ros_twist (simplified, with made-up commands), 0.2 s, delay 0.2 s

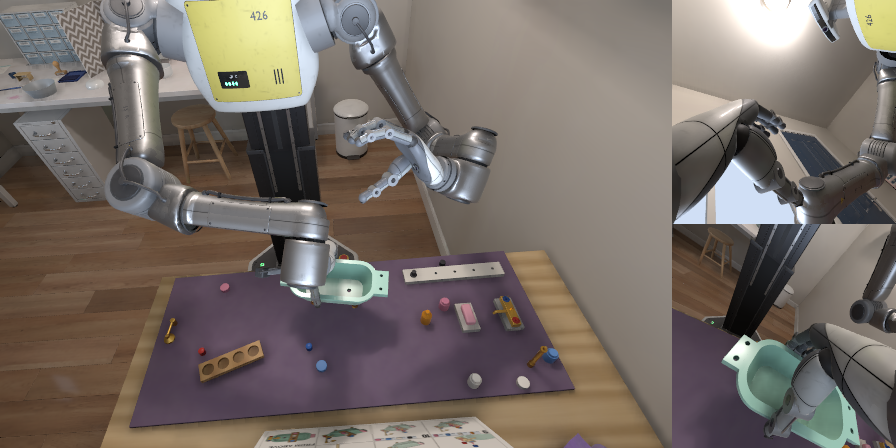R 479 118 123, -2 1 -100, -98 21 3, 98, tips 8 -14 131, 26 103 135, 8 98 136, -10 104 132. L 471 213 422, 34 -94 -8, 14 13 -98, 99, tips 9 7 134, 25 -108 135, 7 -108 135, -11 -109 132. Base. Camera 947 163 780, -69 0 -72, 6 100 -5

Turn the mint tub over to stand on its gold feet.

right_twist: {linear: {x: 0.001, y: -0.001, z: -0.025}, angular: {x: 0.01, y: -0.03, z: 0.00}}
right_gripper: {position: 0.083}
right_thumb: {thumb_x: 0.000, thumb_y: 0.000, thumb_z: 0.000}
right_index: {index_x: 0.000, index_y: 0.000, index_z: 0.000}
right_middle: {middle_x: 0.000, middle_y: 0.000, middle_z: 0.000}
right_ring: {ring_x: 0.000, ring_y: -0.005, ring_z: 0.002}
left_twist: {linear: {x: 0.000, y: 0.000, z: 0.000}, angular: {x: 0.00, y: 0.00, z: 0.00}}
left_gripper: {position: 0.099}
left_thumb: {thumb_x: 0.000, thumb_y: 0.000, thumb_z: 0.000}
left_index: {index_x: 0.000, index_y: 0.000, index_z: 0.000}
left_middle: {middle_x: 0.000, middle_y: 0.000, middle_z: 0.000}
left_ring: {ring_x: 0.000, ring_y: 0.000, ring_z: 0.000}
cmd_vel: {linear: {x: 0.000, y: 0.000}, angular: {z: 0.00}}
